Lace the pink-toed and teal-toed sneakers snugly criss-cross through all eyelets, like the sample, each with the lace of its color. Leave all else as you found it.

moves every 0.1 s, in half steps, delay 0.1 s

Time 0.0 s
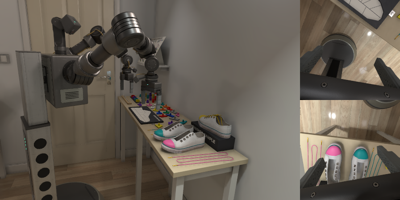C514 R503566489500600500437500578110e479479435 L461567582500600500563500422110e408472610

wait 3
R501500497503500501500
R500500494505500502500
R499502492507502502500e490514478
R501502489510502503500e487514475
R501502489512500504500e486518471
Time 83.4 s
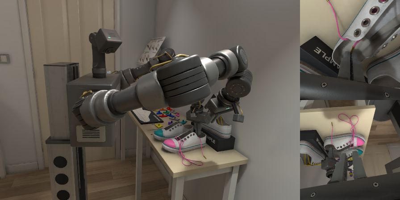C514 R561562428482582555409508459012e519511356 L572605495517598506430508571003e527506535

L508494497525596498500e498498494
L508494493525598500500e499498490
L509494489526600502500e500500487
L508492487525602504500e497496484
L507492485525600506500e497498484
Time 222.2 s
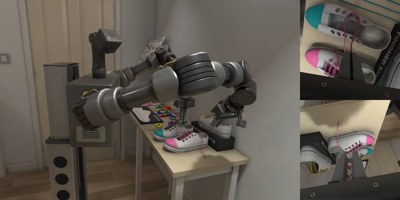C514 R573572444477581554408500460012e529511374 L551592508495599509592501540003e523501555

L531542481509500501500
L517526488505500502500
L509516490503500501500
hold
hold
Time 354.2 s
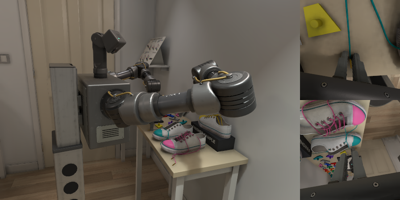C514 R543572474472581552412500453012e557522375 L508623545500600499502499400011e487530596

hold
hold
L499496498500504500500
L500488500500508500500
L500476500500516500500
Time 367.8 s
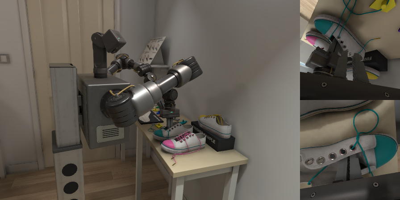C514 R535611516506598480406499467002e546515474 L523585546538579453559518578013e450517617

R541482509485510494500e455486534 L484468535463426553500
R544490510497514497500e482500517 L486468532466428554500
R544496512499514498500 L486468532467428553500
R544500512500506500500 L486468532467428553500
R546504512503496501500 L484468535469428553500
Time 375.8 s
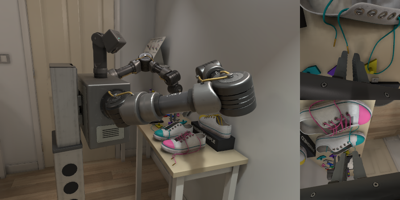C514 R547572476473581552412500453012e558522376 L540607549500600500401500488013e494515579

L402498504500482500500
L404522492501482502500
L407538487501484502500
L413540487499484503500
L432532492498488501500
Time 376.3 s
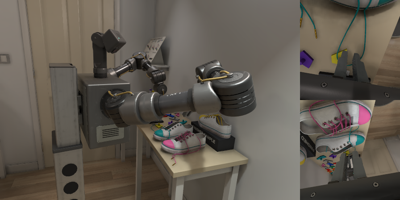C514 R547572476473581552412500453012e558522376 L517609548500600500404500473013e484513592

L454520495498492501500
L478508497
L492504496501498502500
hold
hold
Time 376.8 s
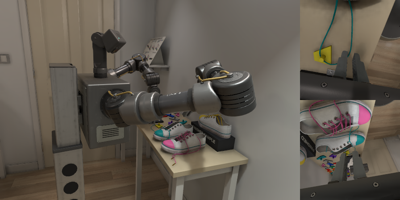C514 R547572476473581552411500453012e558522376 L509613547500600500405500468013e482516595

hold
L496526512500510500500
L493550523500516500500e499532517
L493556523500514500500
L496542514500508500500
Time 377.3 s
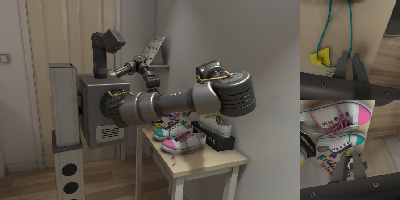C514 R547572476473581552412500453012e558522376 L508619550500600500403500474013e483519597

R500498500 L499524503
L500512500
L500504500
hold
L500504500
L500504500500500500488
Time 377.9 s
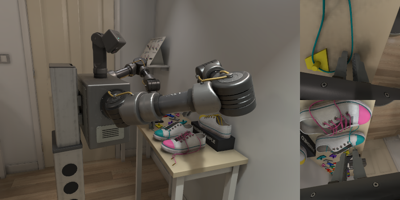C514 R547572476473581552412500453012e558522376 L508623551500600500403500477012e483523598

hold
hold
hold
hold
hold
hold
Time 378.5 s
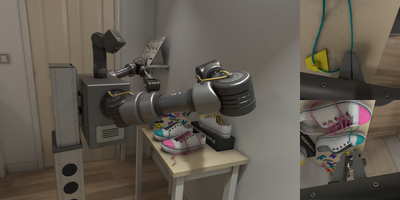C514 R547572476473581552412500453012e558522376 L508623551500600500403500477000e483523598

hold
L501494502
L501480502
L503458501
L504438501500502500500
L508426497500512500500
L513420495500522500500e477438489
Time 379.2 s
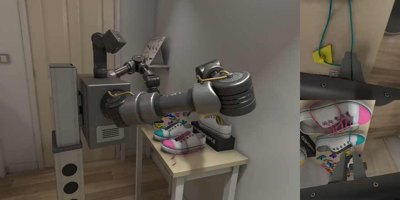C514 R548572476473581552412500453012e558522376 L508615551500600500403500478000e481518598

L516420492500532500500e479438482
L520420489500540500500e482440479
L515424482500550500500e485446475
L514430478500558500500e488450472
L509442476500564500500e491458473
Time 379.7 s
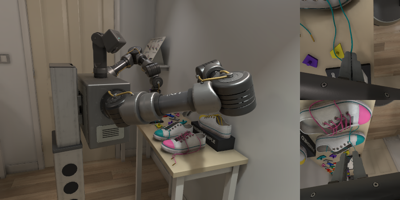C514 R548572476473581552412500453012e558522376 L512596548500600500400500510000e476504594

L504460475500564500500e496470476
L500498481500562500500e506492487
L494536489500558500500
L490568495500552500500
L487580498500548500500
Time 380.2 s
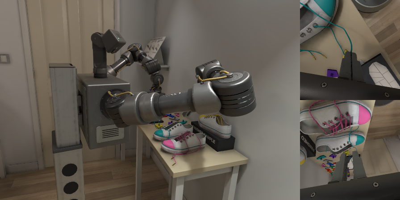C514 R547572476473581552412500453012e558522376 L512594544500600500418500557000e476499589

L487582500500540500500
L490574501500528500500
L492566503500516500500
L496560506500508500500e519540506
L496558506500504500500e516538505
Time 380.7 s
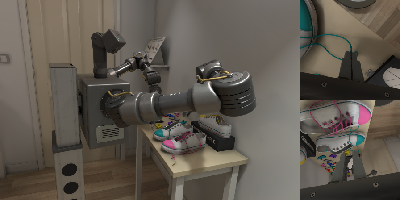C514 R548572476473581552411500453012e558522376 L510612544500600500436500577000e484512591

L496554506500504500500e516536503
L497542503
L499528503
hold
L498504501
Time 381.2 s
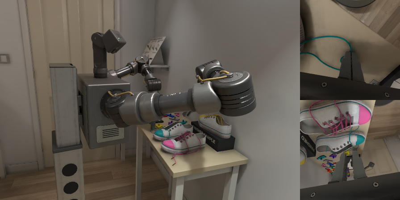C514 R548572476473581552411500453012e558522376 L510622545500600500437500578000e487520592

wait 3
L500500500500500500510
L500500500500500500509
hold
hold
L500492500500500500503
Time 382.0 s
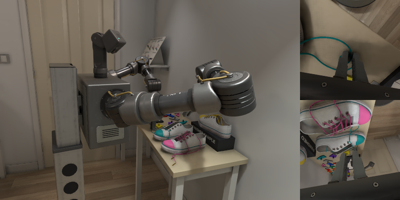C514 R548572476473581552412500453012e558522376 L509622545500600500437500578009e487520592

L500482500
L504462501500498500500
L509442501500492500500
L532432508500476500500
L560434515500454500500
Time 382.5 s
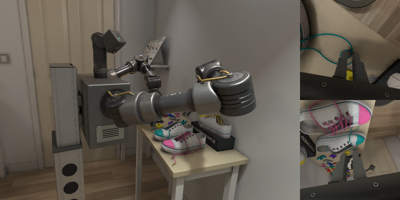C514 R548572476473581552412500453012e558522376 L510616545500600500436500577012e485515592

L589446520500434500500
L604462520500426500500e521490468
L609486511500428500500e536506458
L603512499500438500500
L596534491500448500500
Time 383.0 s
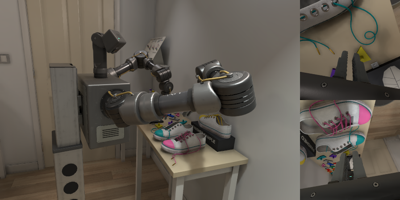C514 R548572476473581552411500453012e558522376 L530604549499600500407500537012e487511586

L592546485502454499500
L580542487501460497500
L559532488501470497500
L535520492501482497500
hold
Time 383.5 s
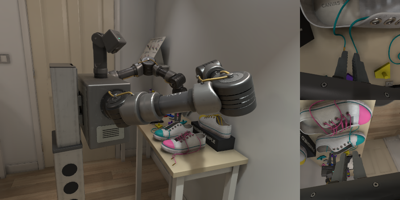C514 R548572476473581552411500453012e558522376 L551613546499600500400499500012e499521574

hold
hold
L502524499500500500500
L503546497500498500500
L503554497
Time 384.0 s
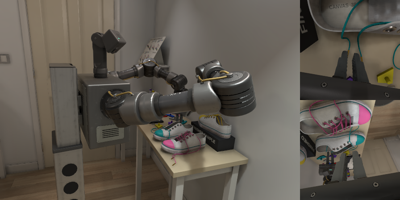C514 R547572476473581552412500453012e558522376 L553615546500600500400500497012e501523572

L502538499
L500522500
L500510500
L500504500
hold
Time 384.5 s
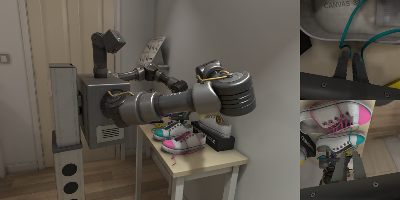C514 R547572476473581552411500453012e558522376 L553623545500600500400500496012e503530572

L500504500498500501488
hold
hold
L498504501500500500500
L498502501
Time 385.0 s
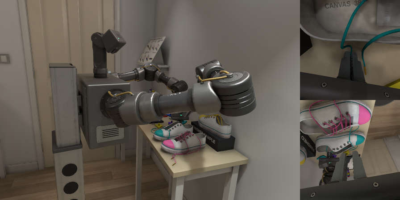C514 R547572476473581552412500453012e558522376 L553623545500600500400500496003e503530572

L498496501
L498488501
L500476500
L500472500
L500480500
hold
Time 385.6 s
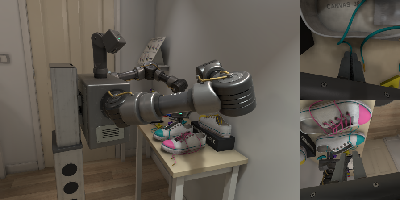C514 R548572476473581552412500453012e558522376 L553620545500600499400500496003e502528572

hold
hold
R503500501500498500500 L499486498
R507500502 L499466498502502499500
R509500501501496502500 L499428498502512495500e482442498
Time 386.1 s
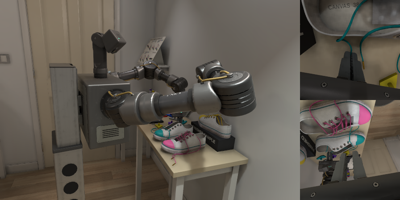C514 R548572476472581552412500453012e558522376 L553617545500600499400500496003e502527572

R509500501501496502500 L498396501505526490500e467416503
L492374503505542484500e451400512
L482370502504556482500
L461380505497570484500
L439394506489580487500
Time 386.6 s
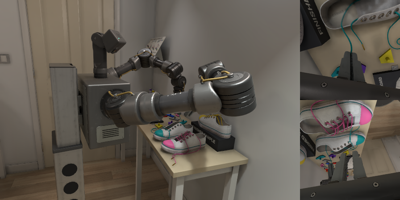C514 R549572476471581551413499451012e558522377 L551591545512599501404511527003e493508574

L423408509483586489500
L414412508479590488500
L412412507477592482500e382472587
R500500500 L409412506477592476500
L409412506480590471500
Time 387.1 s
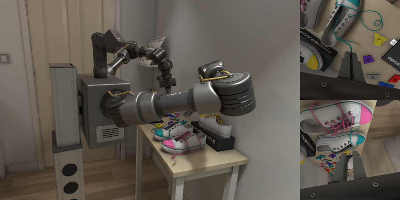C514 R549572476471581551413499451012e558522377 L533569547517596476448529581003e469495593

L410412509480588467500
L422408520481582462500
L433400531479576456500
L443390551479570450500e386522545
L453380567477564444500e394522536
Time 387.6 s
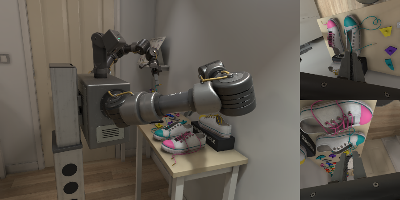C514 R549572476471581552413499451012e558522377 L513546552520584449522547586003e440496609

L458374576477558440500e407520525
L462376574481554439500
L464378574482550434500
L465380571484546434500
L464382569483540432500
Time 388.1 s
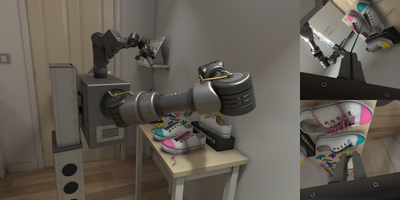C514 R549572476471581551413499451012e558522377 L503516569528560426577531555003e418501615

L465390565485532437500
L470410555488522451500
L478432541490512470500
L489458525491506486500
L494474513
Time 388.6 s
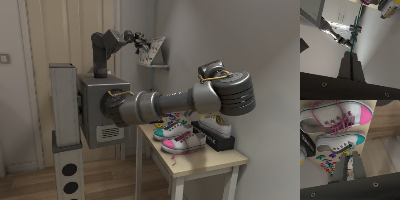C514 R549572476471581551413499451012e558522377 L496494583533539414593500536003e412504617

hold
L499498498
L507508483503500501500
L517518463507498502500
L531536430515498506500
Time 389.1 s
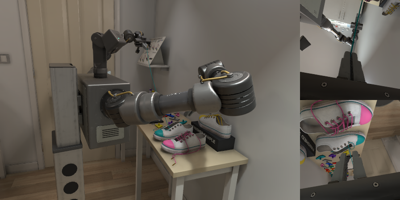C514 R549572476471581551413499451012e558522377 L496493582532539414594500535003e412504617

L542550401520498508500
L550558381524498509500
L553560376524496509500
L553564376525496511500
L550570381527496510500
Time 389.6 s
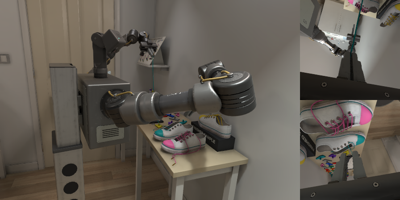C514 R549572476471581551413499451012e558522377 L507505557531555422593500537003e420501615

L539588404532498512500e561454462
L526606434534498514500e550456460
L511628465539498514500
L502640482541500516500
L497646491542500517500
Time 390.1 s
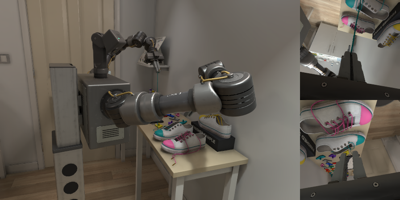C514 R549572476471581551413499451012e558522377 L514530539524577442592500538003e434492607

L499646490543500519500e569472453
L499646490544500519500e582474444
L501644489544498519500e596480434
L506638492544496519500e612490420
L515632495547492520500e626496400
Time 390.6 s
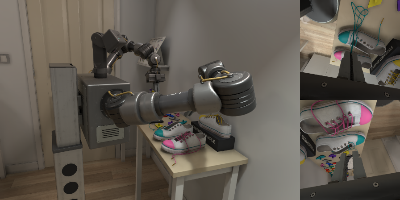C514 R549572476471581551413499451012e558522377 L514566537511596473592501539003e452486596

L528624497550488523500e640508376
L539618495553484524500e644524354
L549602494553486524500
L552584493550492523500
L545564491538496519500e589562370
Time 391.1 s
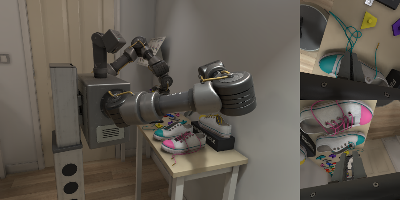C514 R550572476471581551413499451012e558522377 L522594536491599515588501548003e485490565

L534546488525498512500e563562413
L520530491515500506500e538544451
L511518494507500502500
L503508497503500501500
hold
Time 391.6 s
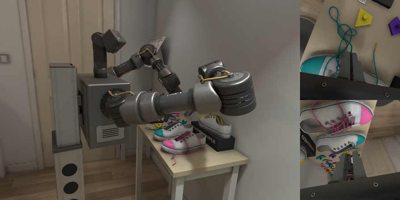C514 R549572476471581551413499451012e558522377 L529603534483594531587500549003e499502545

hold
hold
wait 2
L502500495500500500509
L505502490
L506504487
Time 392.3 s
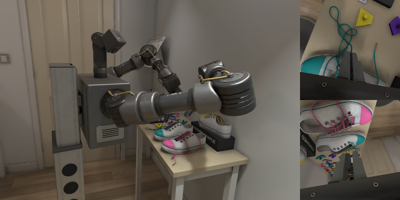C514 R549572476471581551413499451012e558522377 L529603533482593531587500549003e500502544

L505506490
L505506490
L507506489
L507504489
L505504490499500496500
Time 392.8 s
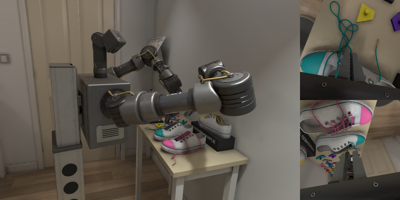C514 R549572476471581551413499451012e558522377 L530604530482593531587500549003e501504541

L502506493489500487500
L501508497477500476500
L500506500468502469500
R498500505499500498500 L500504500468502467509
R496506512499500496500 L501504497468502467500
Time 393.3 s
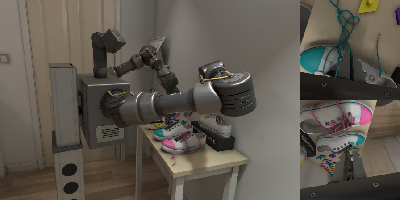C514 R549572476471581552413499451012e558522377 L531606529495598520587494549003e498503553

R493516523498500494500 L502504495468504469500
R485530548497500491500 L502502495470506468500
R478544571495500485500 L501502497470506468500
R470554586494500481500e531484604 L502502499469508470500
R468558593493502479500e528482619 L502502499467508471500
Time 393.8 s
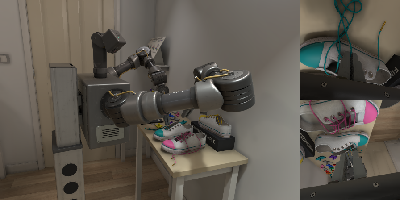C514 R547577484476583550413504451012e562521386 L532607528523597494586483549004e490506577

R467560596495502479500e522486634 L502502499464508476500
R468560598495502479500e516492645 L501502497463508479500
R469556595495502480500 L501502497463510479500
R472552586494502483500 L501504497466510480500
R479538562495500487500 L502502499477506487500
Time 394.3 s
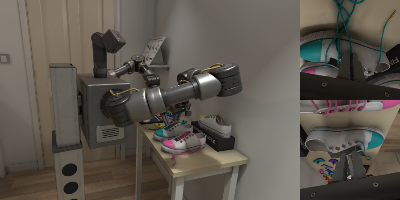C514 R539591507491589545414516452012e567518419 L532607528540584465585479548004e478520601

R488524538497500491500
R497510516
hold
R499500498 L499500498
hold
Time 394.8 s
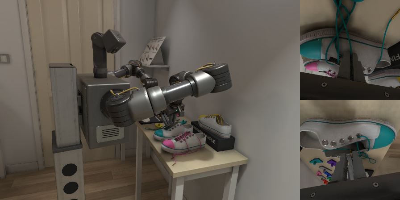C514 R536597516497590543415521451012e566519434 L533607527544578455585479548004e473527608

R500500500
hold
R499510504
R499530515
R500544523
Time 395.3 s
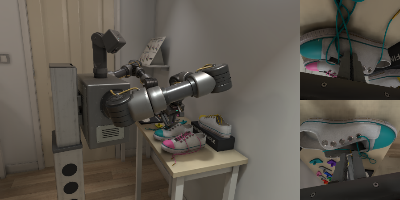C514 R536598517497590543415521451012e566519434 L532607527544578456585479548003e473527608

R500546523
R498538520
R498526513
R498516507e499508511
R501508502e498498505
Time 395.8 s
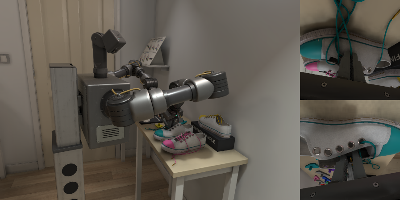C514 R536607522497590543415521451012e567527440 L532607527544578455585480548003e473527608

Le501494497
R501500502
hold
hold
R500500500500500500488
hold
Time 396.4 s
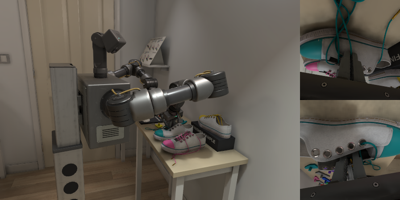C514 R536608522497590543415521451012e566527441 L532607527544578455585480548004e473527608

hold
hold
hold
hold
R499498498501500497509 L500500500500500500510
L500500500500500500509
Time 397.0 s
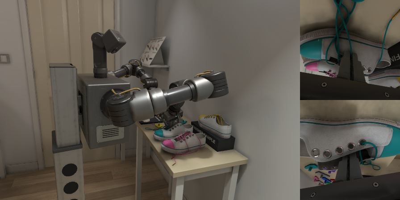C514 R536608522497590543415521451002e567527441 L532607527544578455585480548004e473527608

R500500500500500500500
hold
L498496501
L495490504
R499502498494504500500 L490476514
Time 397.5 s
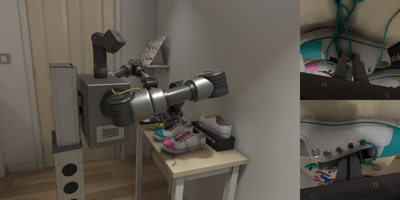C514 R536608522497590543415521451003e566527441 L532607528544578455585480548013e473527608

R502508493484510501500 L486458528
R501514491467516503509 L488440544
R502516489454520501500 L492426558
R502510487448522501500 L498430556e437456519
R501506483449520500500 L500446542
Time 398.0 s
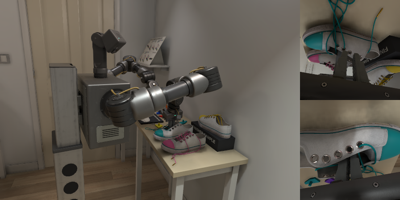C514 R536610520500598522410509457003e563523450 L530594537544578455585479548013e463520612

R501502485462514500500 L501470523
R502502489478506499500 L503488508
L503496501
hold
hold
